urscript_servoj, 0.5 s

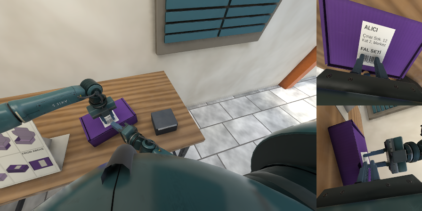R joints 4 5 -47 91 -56 -7 -27, 449 114 878, 76 65 -5, 5 3 100, 9. L joints 75 31 -93 84 -102 78 79, 499 143 867, 0 0 -100, 40 -92 0, 30. Torso joints 441. Base. Head -14 49. Camera 104 -20 1366, 64 -16 -75, -25 -97 0
servoj([0.0706, 0.0802, -0.8205, 1.5845, -0.9783, -0.1222, -0.4722]) # right
rq_move(235) # right
servoj([1.3022, 0.5420, -1.6245, 1.4733, -1.7882, 1.3574, 1.3713]) # left
rq_move(185) # left
set_torso([0.441])
set_base([0.000, 0.000, 0.0000])
set_head([-0.2511, 0.8512])

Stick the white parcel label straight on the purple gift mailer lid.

servoj([0.2756, 0.3121, -1.0202, 1.7597, -0.7201, -0.2633, -0.4324]) # right
rq_move(185) # right
servoj([1.3598, 0.5825, -1.5944, 1.5500, -1.7495, 1.4260, 1.3929]) # left
rq_move(164) # left
set_base([0.000, 0.000, -0.0001])
